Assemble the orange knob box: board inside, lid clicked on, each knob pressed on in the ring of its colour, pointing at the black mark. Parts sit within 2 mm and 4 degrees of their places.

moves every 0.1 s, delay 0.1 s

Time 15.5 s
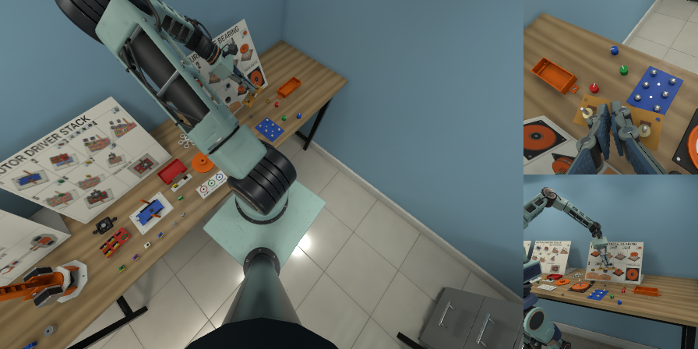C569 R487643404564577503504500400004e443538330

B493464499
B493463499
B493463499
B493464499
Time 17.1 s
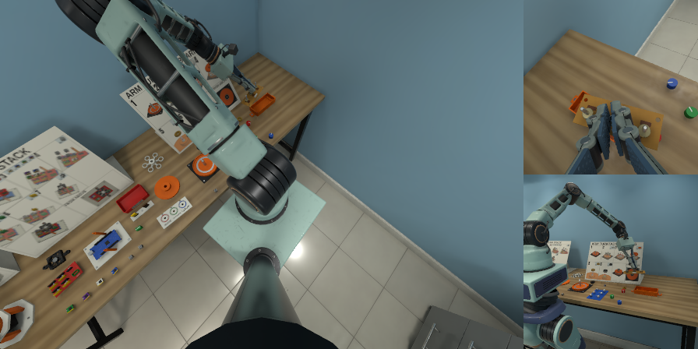C569 R487643404564577503504500400004e444538331

R506514510500506500500
R510522517500509500500
R512526521501512500500
R513528522501512500500
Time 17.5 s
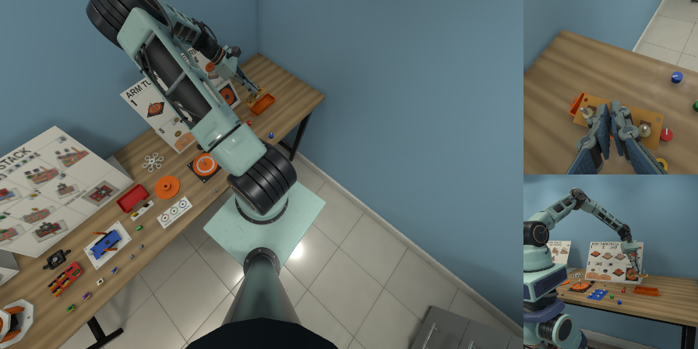C569 R490650410564577496493500400004e446545338

R512526520500511500500
R508518514501508500500
R506512510501505500500
R502506505501502500500
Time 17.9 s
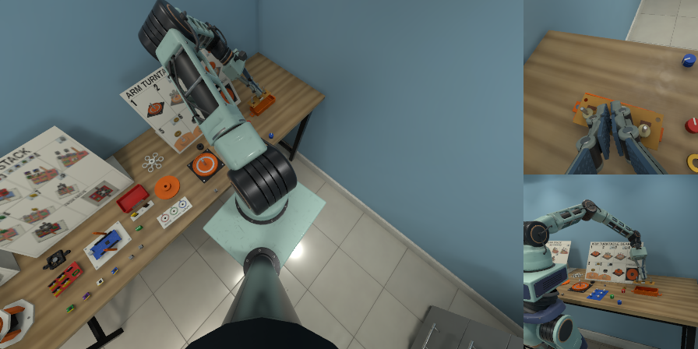C569 R494660417563577486478500402004e452561350

hold
hold
R500499500500500500500
hold
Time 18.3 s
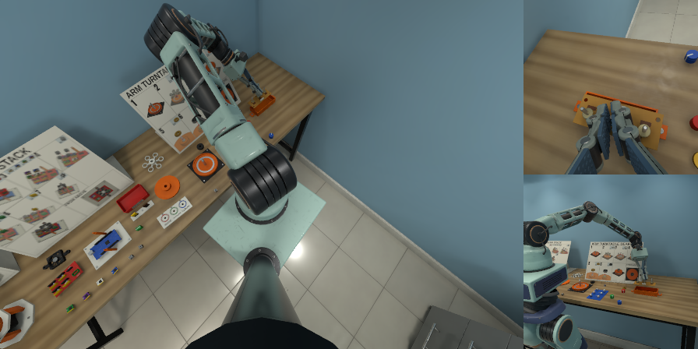C569 R495661418563577486477501403004e453564352

R501501500
R504505500
R508509500499501501500
R510511500
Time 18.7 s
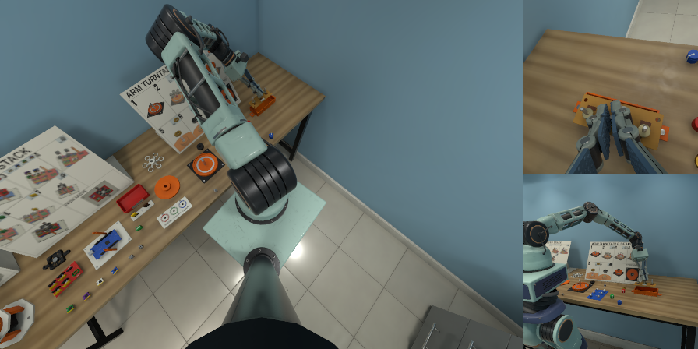C569 R496663418563577485476501403004e454564353

R508510500500500501500
R504509500
R501508500
R500509500
